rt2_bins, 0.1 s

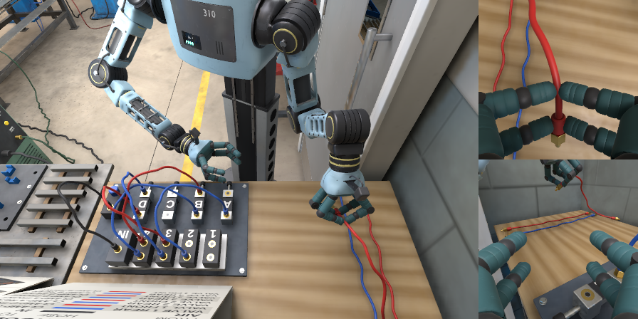R 284 164 970, 3 100 -3, 100 -3 0, 61, tips 18 -38 131, 19 39 131, -19 39 131, -19 -38 131. L 324 493 1016, 41 28 -87, 61 -79 4, 1, tips 19 8 108, 19 -9 108, -19 -11 108, -19 12 108. Base. Camera 670 483 1591, -52 -38 -77, -53 84 -6

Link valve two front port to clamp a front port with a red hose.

0 128 128 128 128 128 128 116 128 128 128 128 128 128 128 128 128 128 128 128 136 135 145 135 120 123 254 128 128 128 128 128 128 128 128 128 128 128 128 128 128 128
